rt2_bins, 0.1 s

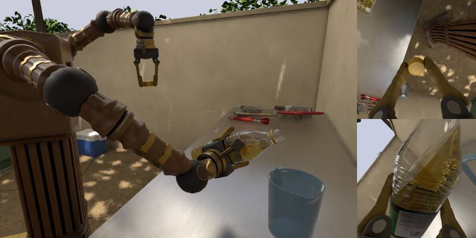R 604 -461 1082, 86 51 0, 24 -41 -88, 88. L 420 -150 1253, 0 0 -100, -99 15 0, 34. Camera 260 -971 1329, 31 92 -26, 95 -33 -3

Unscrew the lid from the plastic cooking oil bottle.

0 128 128 128 128 128 128 54 128 128 128 128 128 128 193
